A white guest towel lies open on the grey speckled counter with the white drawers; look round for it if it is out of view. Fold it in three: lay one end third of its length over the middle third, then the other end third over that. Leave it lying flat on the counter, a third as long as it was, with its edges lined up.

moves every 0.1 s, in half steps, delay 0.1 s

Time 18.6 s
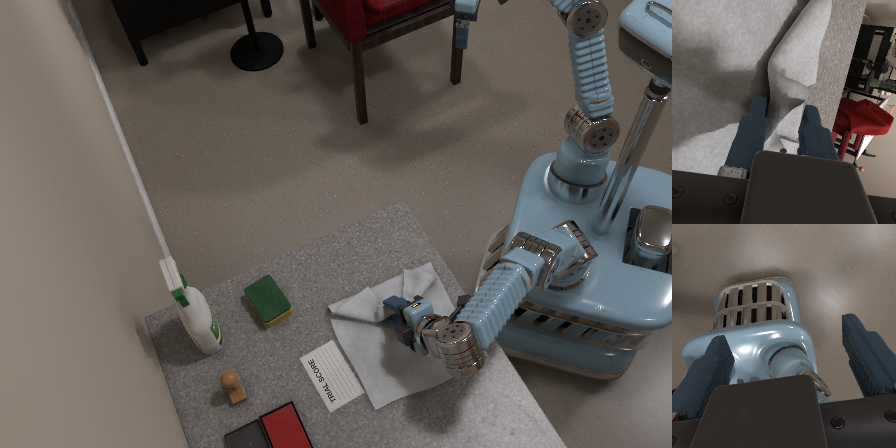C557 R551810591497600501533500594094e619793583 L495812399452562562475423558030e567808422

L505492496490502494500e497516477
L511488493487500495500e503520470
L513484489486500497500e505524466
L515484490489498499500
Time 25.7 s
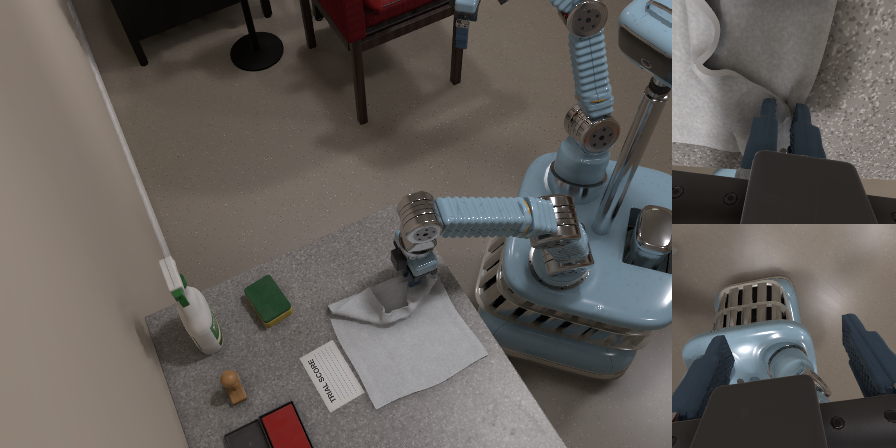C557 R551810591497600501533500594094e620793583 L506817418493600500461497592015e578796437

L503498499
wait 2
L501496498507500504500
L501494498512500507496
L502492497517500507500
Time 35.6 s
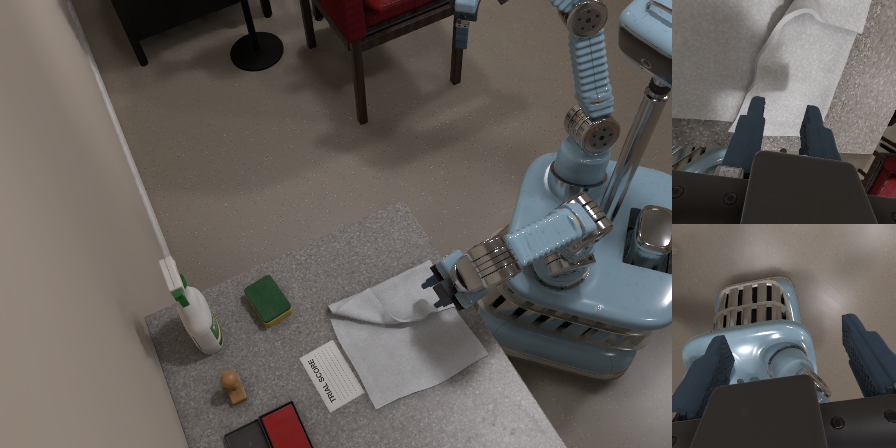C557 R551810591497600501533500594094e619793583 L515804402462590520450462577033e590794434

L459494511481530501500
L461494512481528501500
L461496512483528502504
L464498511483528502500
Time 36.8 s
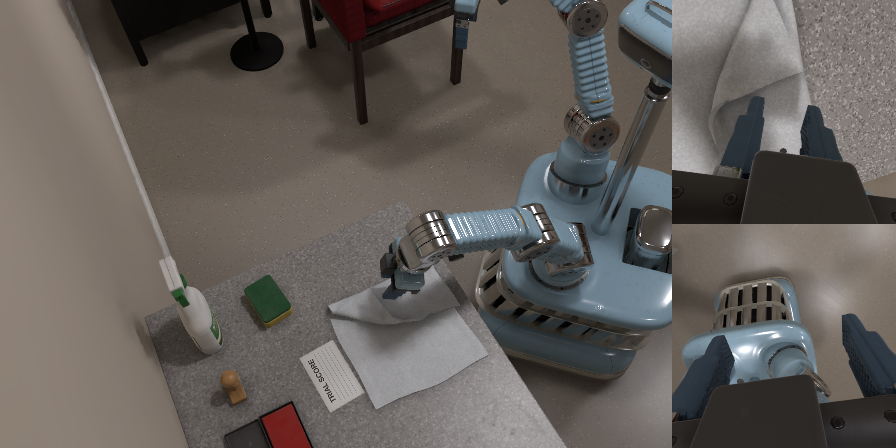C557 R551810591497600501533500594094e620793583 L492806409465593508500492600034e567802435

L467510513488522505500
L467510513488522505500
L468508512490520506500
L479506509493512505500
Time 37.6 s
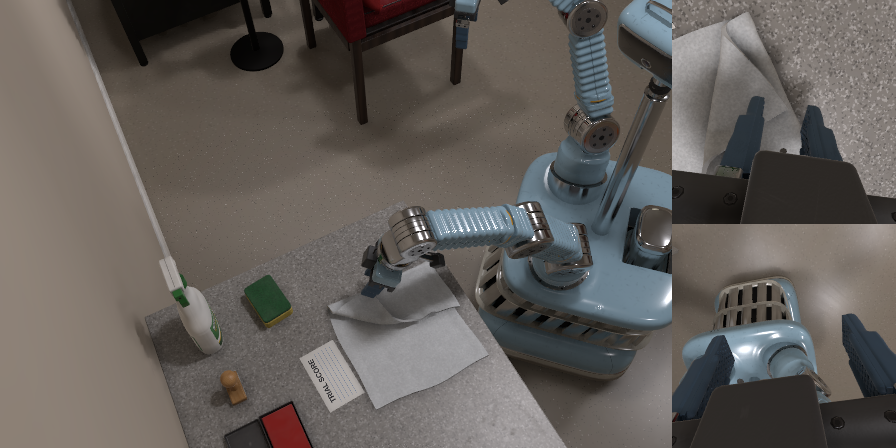C557 R551810591497600501533500594094e620793583 L484809412462592506517501599034e565802436

hold
hold
hold
L502500501498500499500
L499504502496500500505
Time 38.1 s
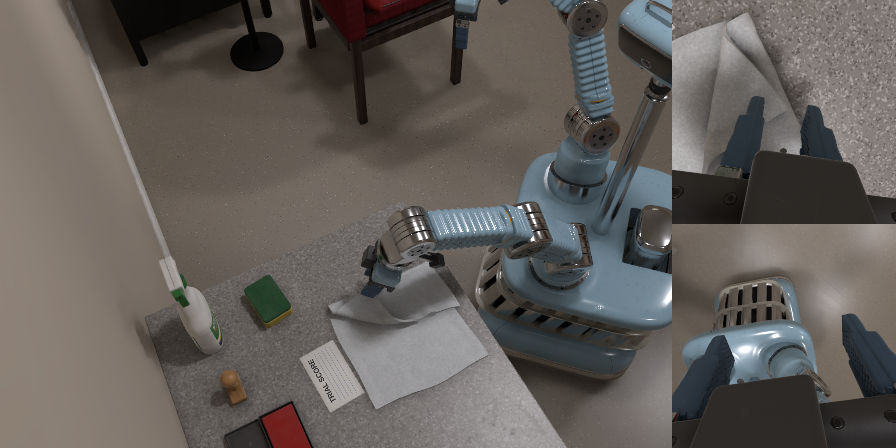C557 R551810591497600501533500594094e620793583 L484809412462592506517501599034e564802436

L496510502492500498500
L496514502488500498500
L495518504486500497500
L495518504486500497500
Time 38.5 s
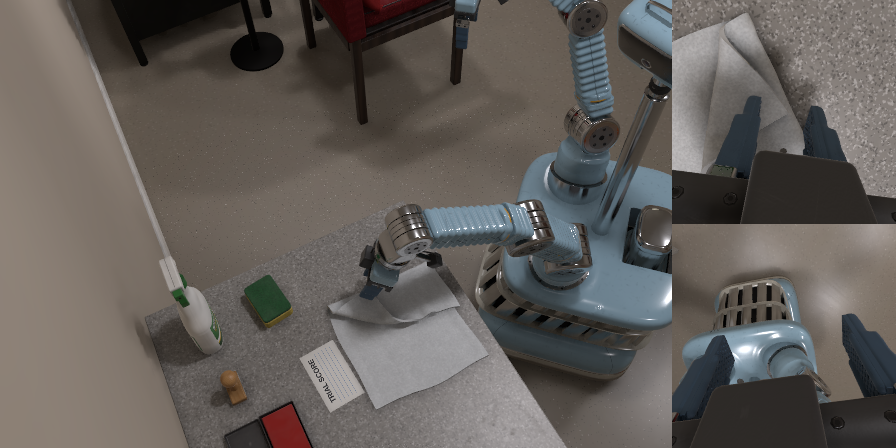C557 R551810591497600501533500594094e620793583 L483812412464593500517506598039e567801437

L494516503487500495500
L494514503487500495500
L496512502489498496503
L498506503492498498500
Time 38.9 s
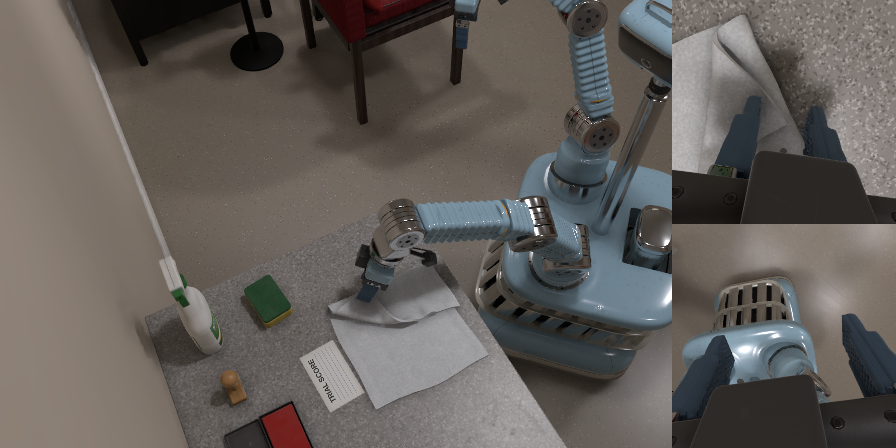C557 R551810591497600501533500594094e620793583 L481815413466594493517513598039e567800438

L499502502496500500496
hold
L502498501500500500500
L503496502500500500506
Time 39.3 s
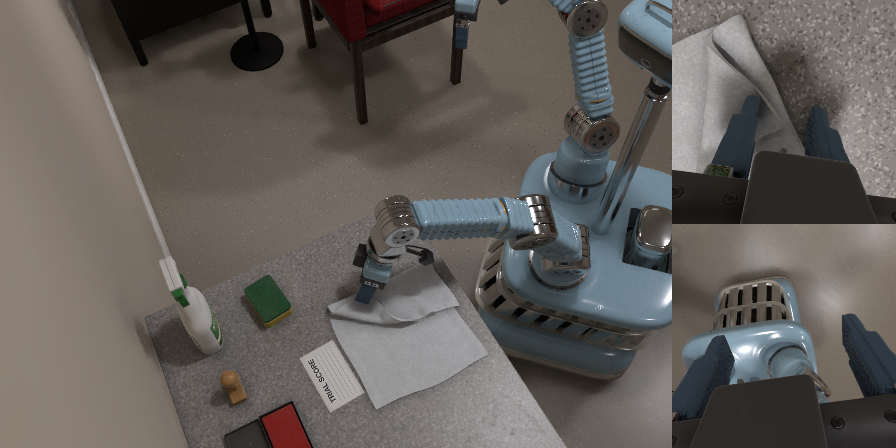C557 R551810591497600501533500594094e620793583 L481816413467594489517517597042e568800439

hold
hold
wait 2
L501496498500500500496
L500496496500500500492
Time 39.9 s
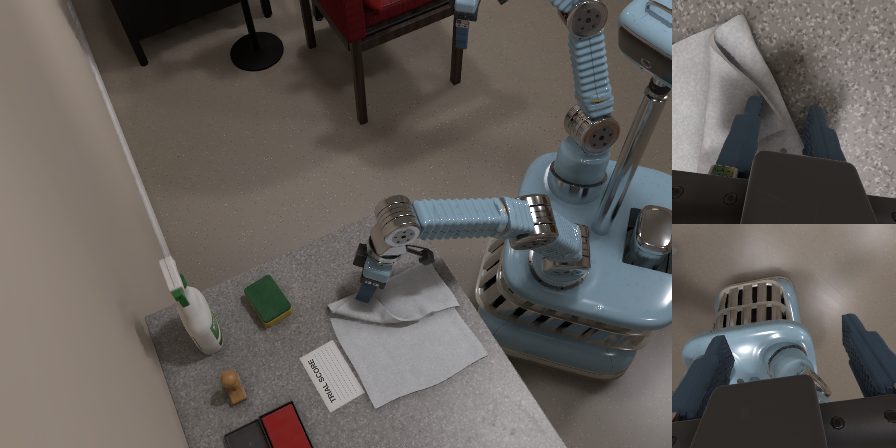C557 R551810591497600501533500594094e620793583 L481816413467594489517517597038e568800439

L501496494
L503498495500500500496
L502496497
L502496497500500500496
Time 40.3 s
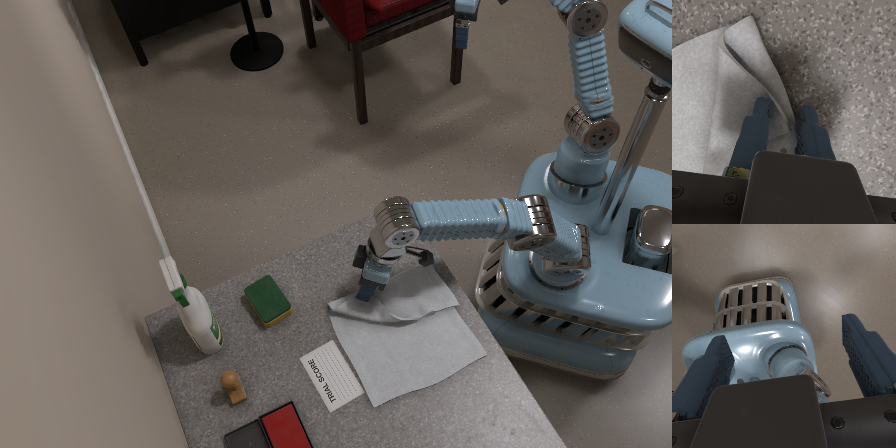C557 R551810591497600501533500594094e620793583 L481816412467594489517517597026e567800439

L500496496
L501496494500500500496
hold
L502494497
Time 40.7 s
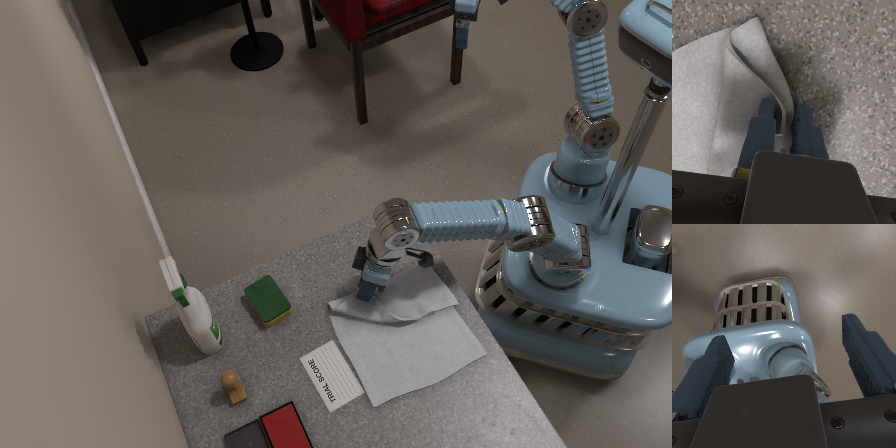C557 R551810591497600501533500594094e620793583 L480816411468594489517517597018e566801439

L501496498
L501496498
hold
hold
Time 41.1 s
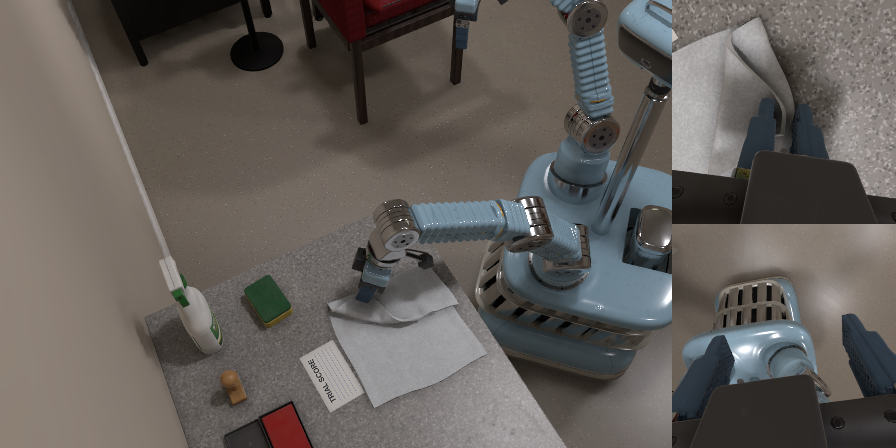C557 R551810591497600501533500594094e620793583 L480816410468594489517517597018e565801439

hold
L502494501512500502500
L502492501525500505500
L503490499534500505500
L503490499531500506496
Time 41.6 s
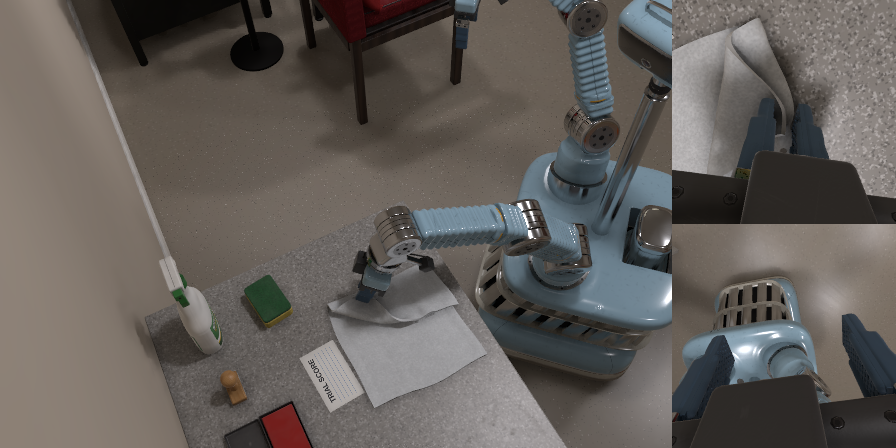C557 R551810591497600501533500594094e620793583 L480815410466594501517505598018e563803436

L503492499525500505500
L502494497513500505493
L502494497505500503500
L502494497502500501497
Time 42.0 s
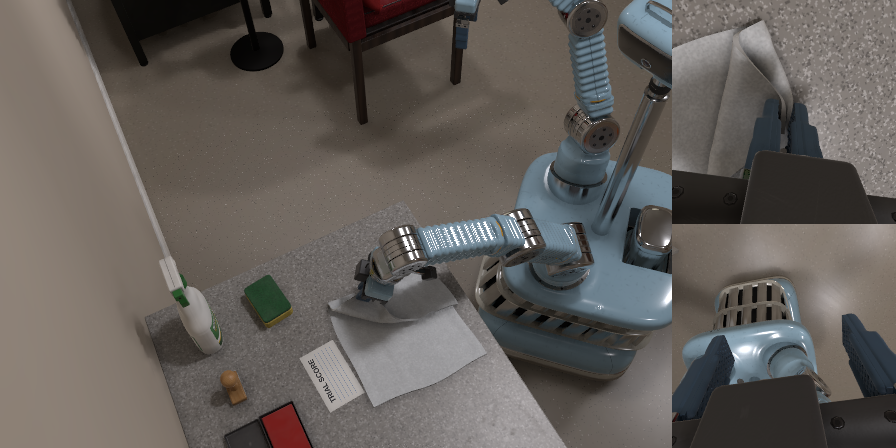C557 R551810591497600501533500594094e620793583 L480815410463592512517494598011e561805434

L501496498
L501498498
hold
hold
hold
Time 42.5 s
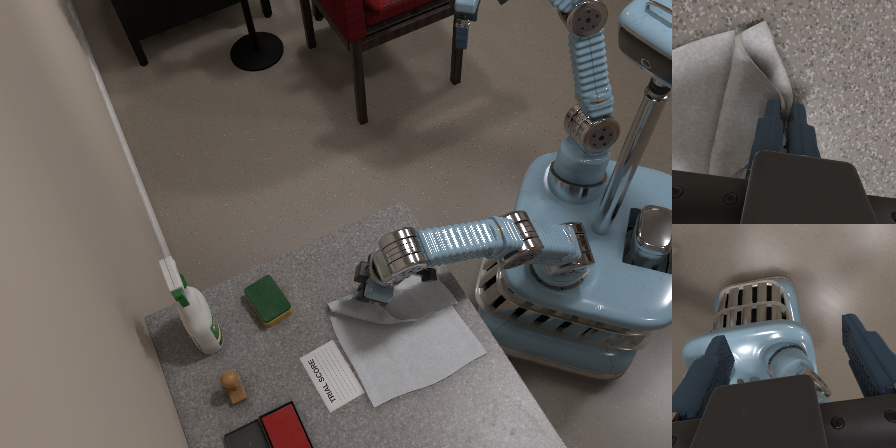C557 R551810591497600501533500594094e620793583 L480815409463592512517494598008e560806433

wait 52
L502496501498500503507
L503494502497500505500
L504494505497500505500
L504496505499500506500
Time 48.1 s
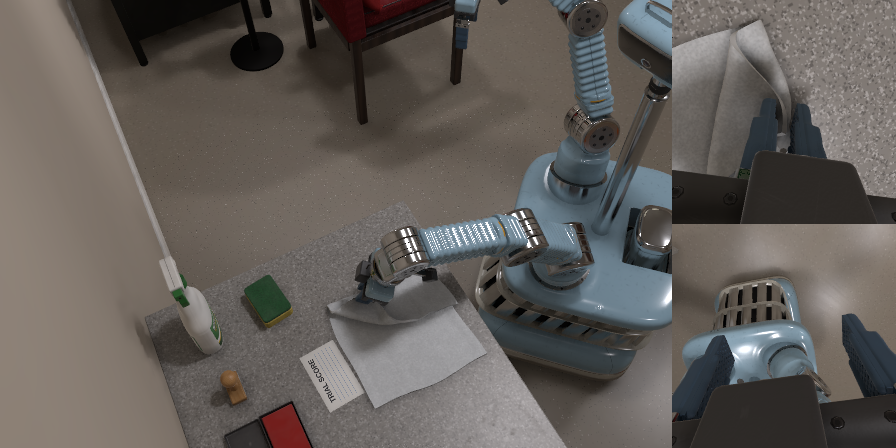C557 R551810591497600501533500594094e620793583 L480814409462592511517495598015e562805434

hold
hold
hold
hold
L502494504502500501506
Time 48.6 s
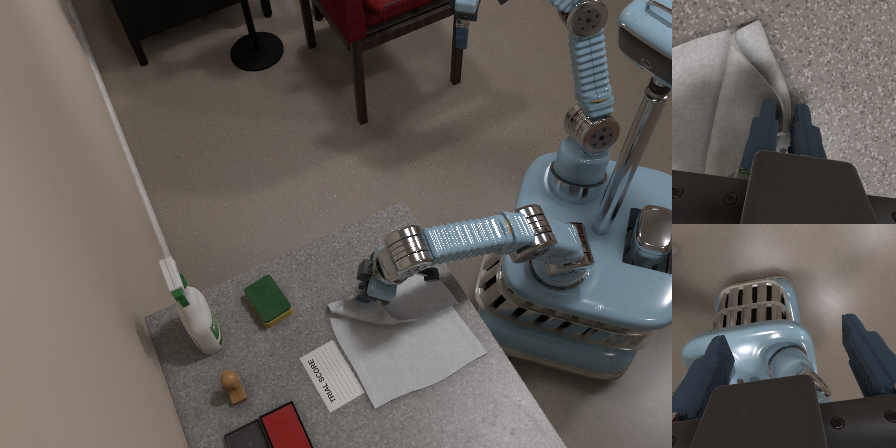C557 R551810591497600501533500594094e620793583 L480814410459591511517496598015e566803434

L502494504505500503500
L502492504509500505500
L502492504509500505497
hold
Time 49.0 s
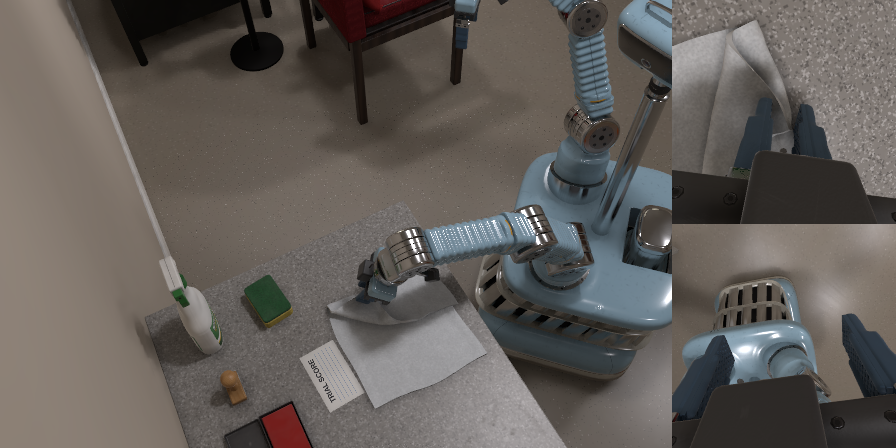C557 R551810591497600501533500594094e620793583 L480814410458590514517492598021e567802433

L503496502503500502500
hold
hold
hold
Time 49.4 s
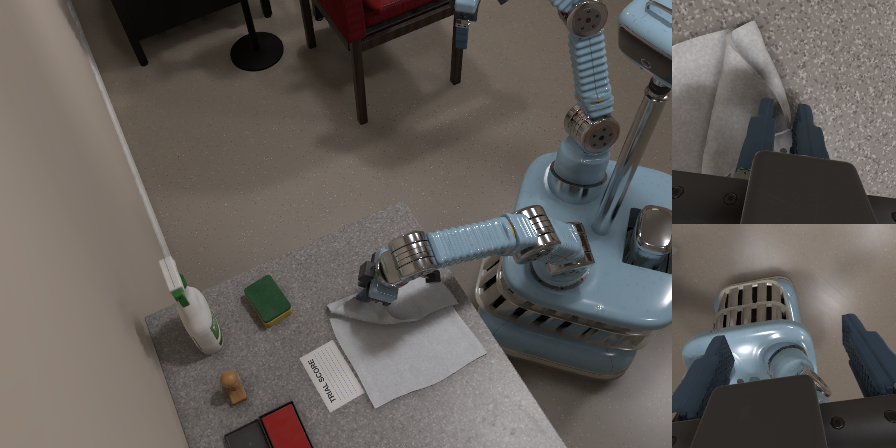C557 R551810591497600501533500594094e620793583 L480814410457589516517490598018e567802433

hold
L502496501500500500505
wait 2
L503496502500500500497
L503496502500500500490
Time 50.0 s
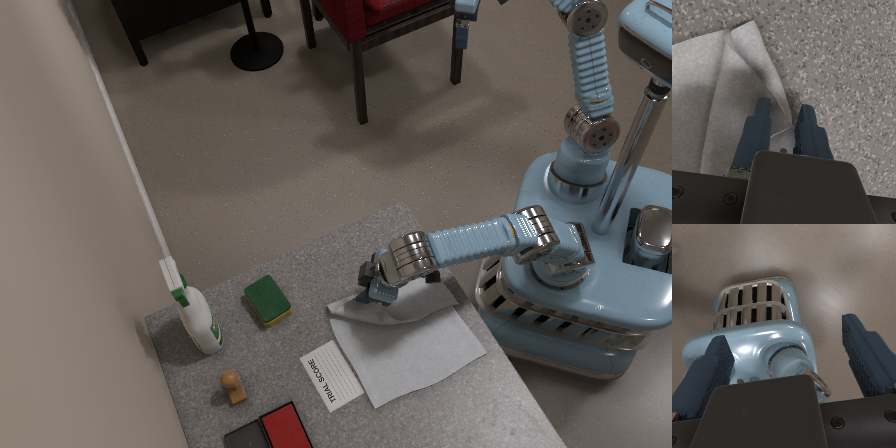C557 R551810591497600501533500594094e620793583 L480814410457589516517490598023e567802433

L503498502500500500503
L503500502
L502502504497500498500
L502500501495500497496
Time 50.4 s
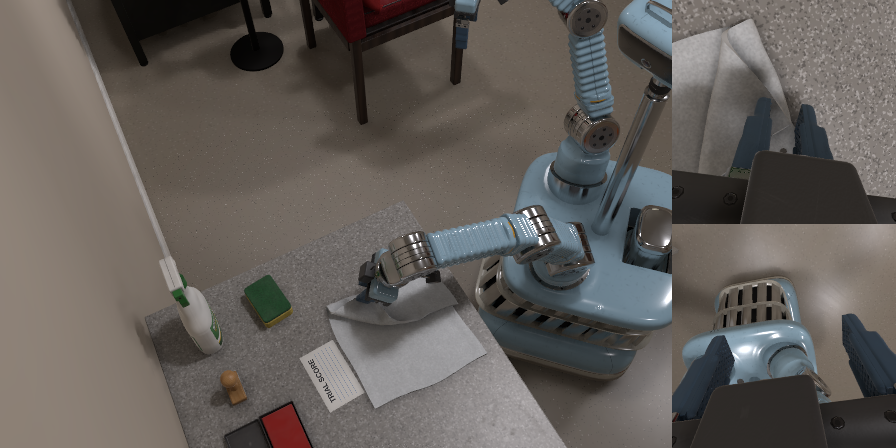C557 R551810591497600501533500594094e620793583 L481814410457589516517490598023e567802433

hold
L502498497498500499495
L502498497
L502498497
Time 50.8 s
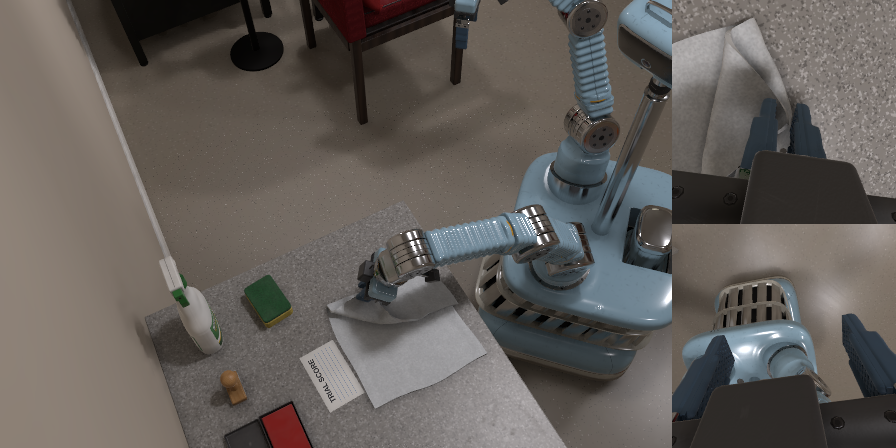C557 R551810591497600501533500594094e620793583 L480815410458590514517492598015e567802434

L502498497
hold
hold
L502496501
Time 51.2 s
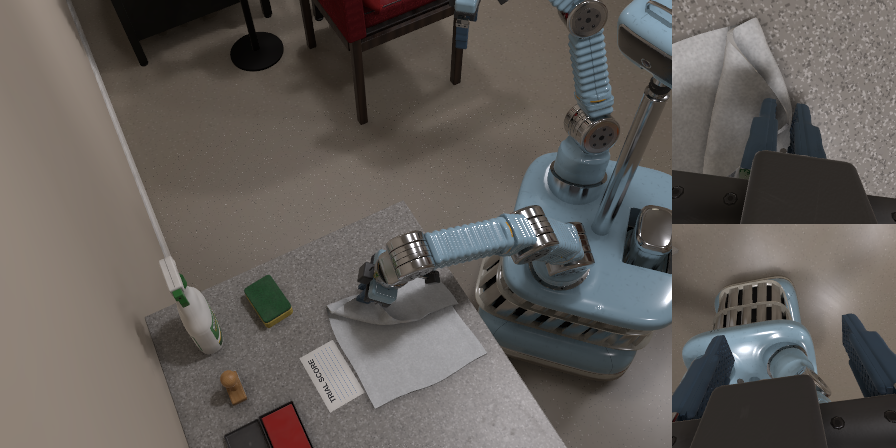C557 R551810591497600501533500594094e620793583 L480815410458590514517492598015e566803433

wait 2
L501496498502500501496
L501496498505498503493
L500498496
L500498496502500501495
L500498496
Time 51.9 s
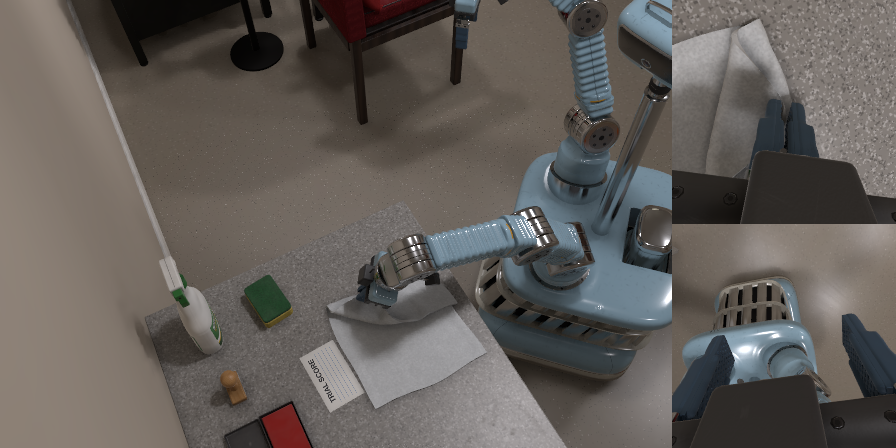C557 R551810591497600501533500594094e620793583 L480815409457589516516490598007e566803433

L502498497
hold
L503496499
hold
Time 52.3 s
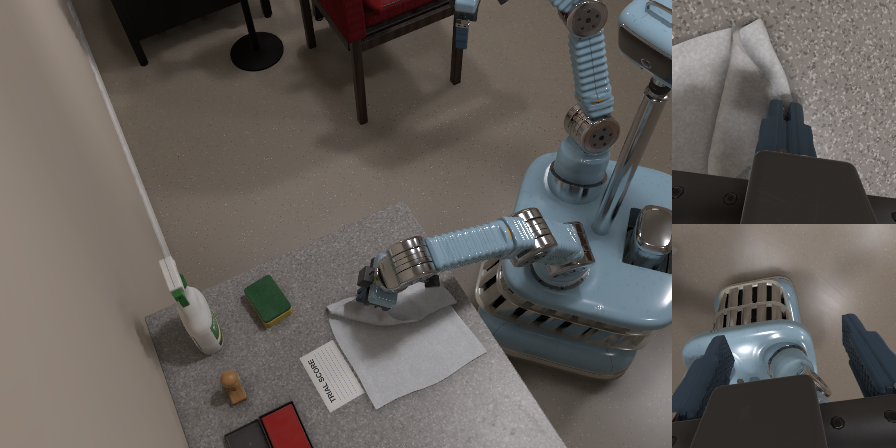C557 R551810591497600501533500594094e620793583 L480815408458589516517490598004e566803432

hold
L501488498501496505500
L502478497503494511500
L501472494506492513500
L502470492509490512500
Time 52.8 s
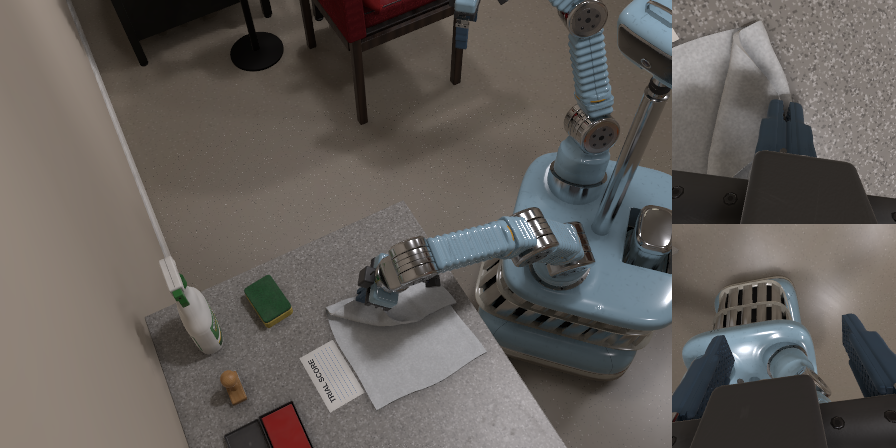C557 R551810591497600501533500594094e620793583 L480814408455588516515490598004e567803432

L501474489510488510500
L501476489512486511500
L499478486512486511500
L497480485512486511500
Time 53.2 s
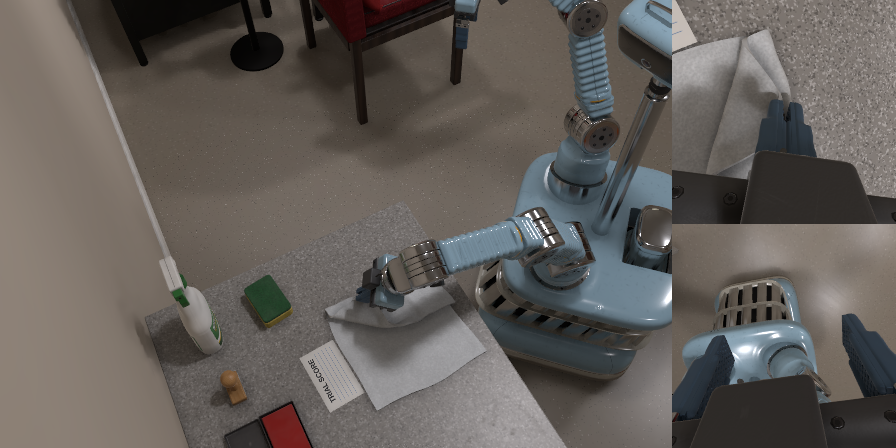C557 R551810591497600501533500594094e620793583 L480809406448583518509484598004e569802432

L498486487509490508500
hold
L502494501502498501500
hold
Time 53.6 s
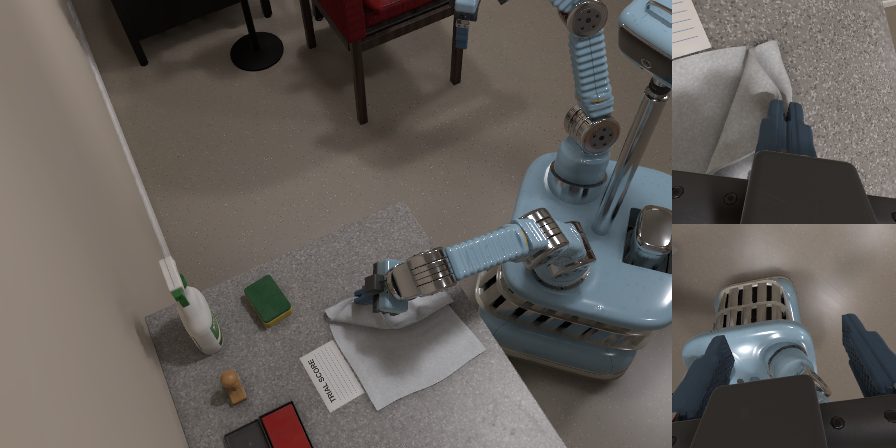C557 R551810591497600501533500594094e620793583 L479807403442579520503478598004e570802431

hold
L503500506498504496500
L506506513494508494500
L506510517491512492500
L508510518492512493500
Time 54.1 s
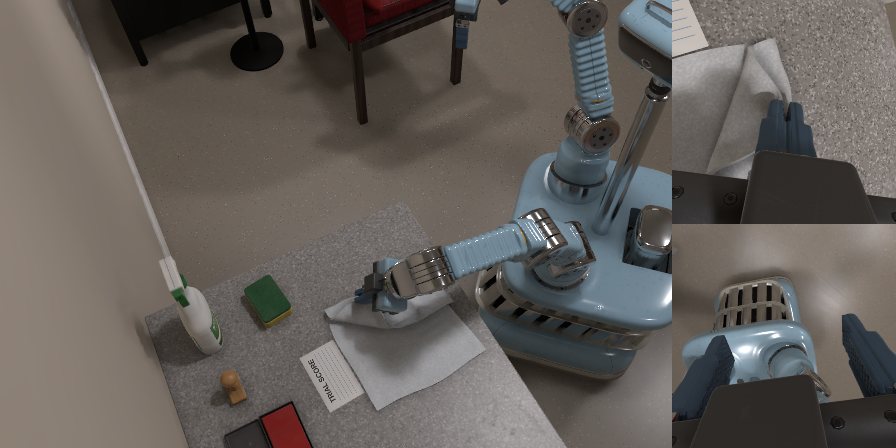C557 R551810591497600501533500594094e620793583 L480808405445581519506480598004e570802431

L507510516492510493500
L505510515494508494500
L505508515494508494500
L506506513496506495500
